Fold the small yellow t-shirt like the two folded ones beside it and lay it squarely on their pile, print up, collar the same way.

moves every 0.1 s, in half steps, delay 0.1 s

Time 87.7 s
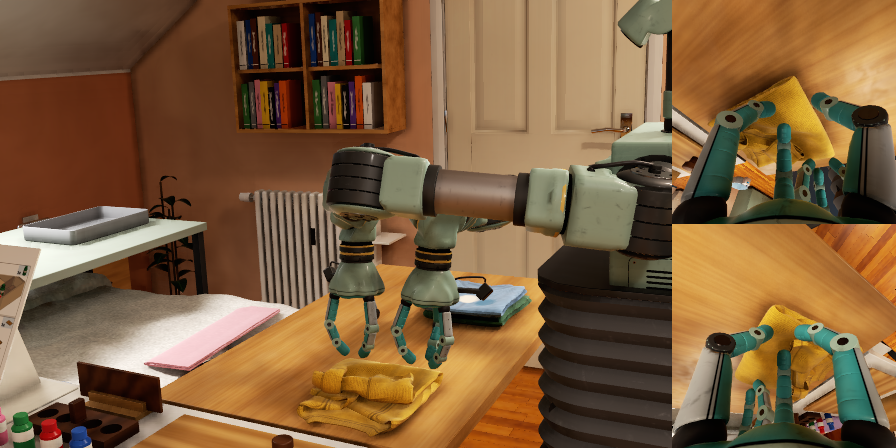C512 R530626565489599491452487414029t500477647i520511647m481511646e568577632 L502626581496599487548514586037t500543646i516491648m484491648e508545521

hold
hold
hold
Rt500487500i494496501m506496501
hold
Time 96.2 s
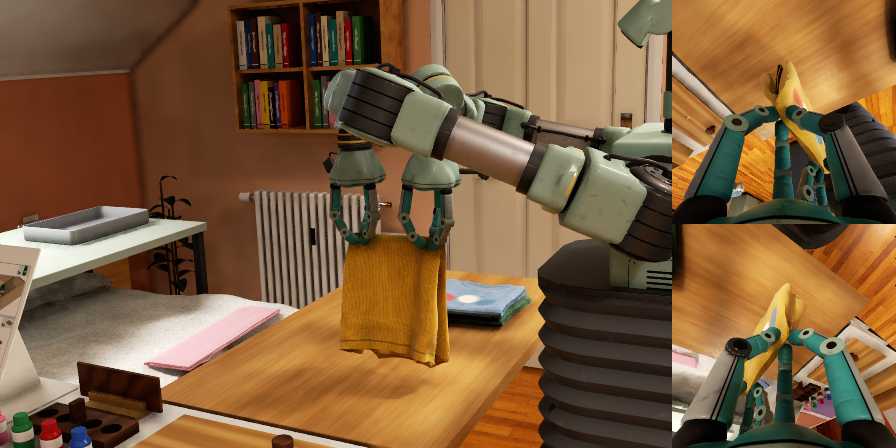C512 R534577573495600502451500413010t500487650i510508647m490508647e567537631 L506578588502600498549500587008t500511647i509491647m490491647e514519519

R532466552 L533466550
R535468558 L535468558
R538472562 L538472562
R538478562 L538478562
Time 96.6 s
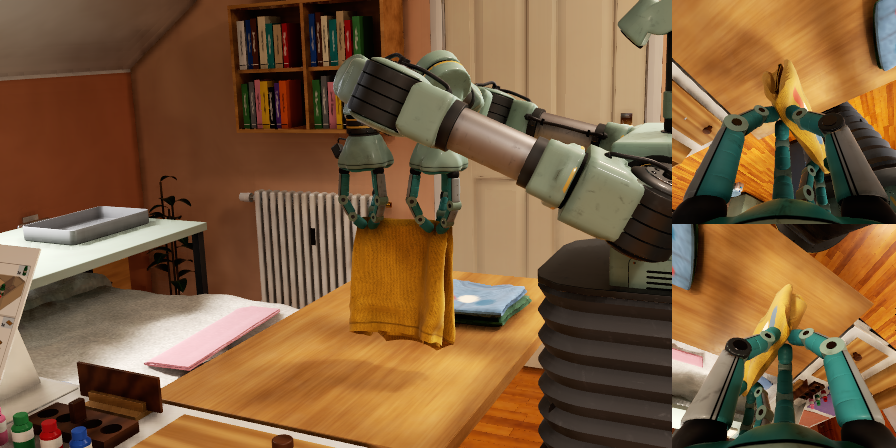C512 R539572582495600502451500413010t500487650i510508647m490508647e573532640 L511572597502600499549500587008t500511647i509491647m490491647e519516528

R536484556 L536484556
R531488549 L531488549
R525492540 L528492540
R519494530 L520494528
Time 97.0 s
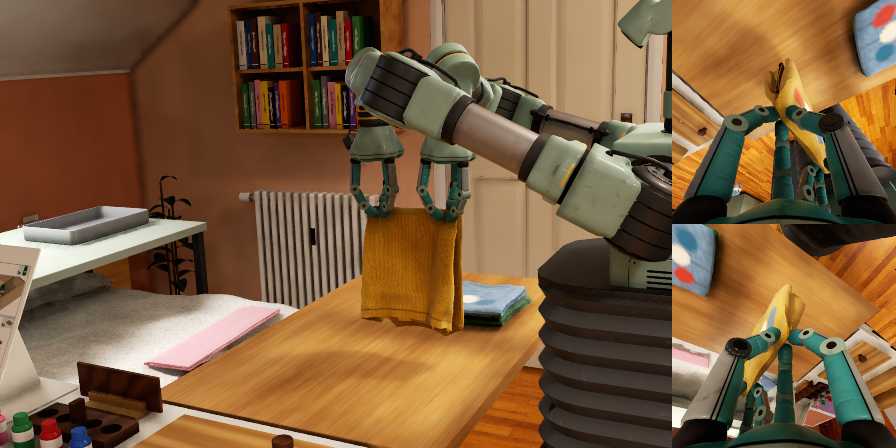C512 R544570589495600502451500413010t500487650i510508647m490508647e577532646 L516570605502600498549500587008t500511647i509491647m490491647e522515535

R514496520 L515496518
L508498510
hold
hold
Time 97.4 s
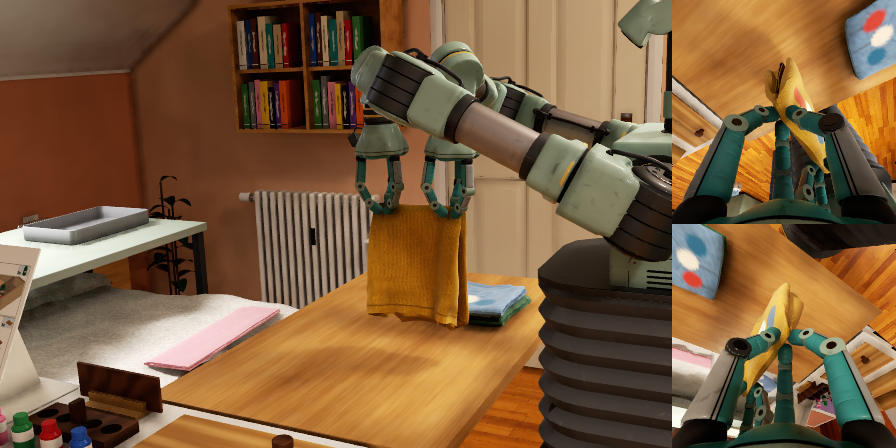C512 R545570593495600502451500413010t500487650i510508647m490508647e581531649 L518570608502600498549500587008t500511647i509491647m490491647e524515539

hold
hold
hold
R502498497 L502498497
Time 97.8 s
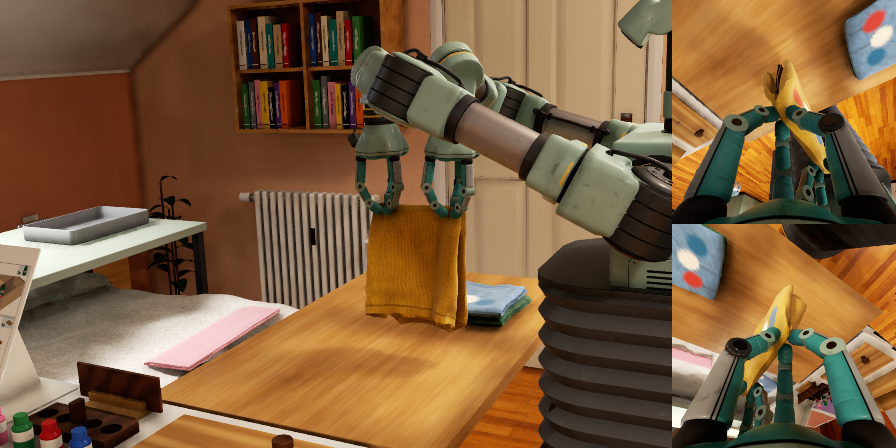C512 R545570593495600502451500413010t500487650i510508647m490508647e581531649 L518570608502600499549500587008t500511647i509491647m490491647e524515539

hold
L500498496
hold
hold
